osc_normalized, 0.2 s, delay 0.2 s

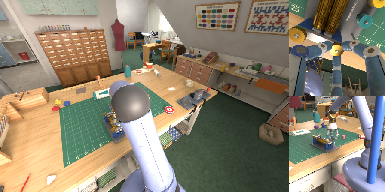R 487 -13 107, 0 0 -100, -3 -100 0, 20, tips 0 -18 146, 15 10 146, -16 9 146. Camera 15 105 690, 68 -42 -60, -52 -85 0

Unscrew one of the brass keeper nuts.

[0.001, 0.000, 0.006, -0.002, -0.002, 0.584, 0.93, 0.000, 0.000, 0.000, 0.000, 0.000, 0.000, 0.000, 0.000, 0.000]
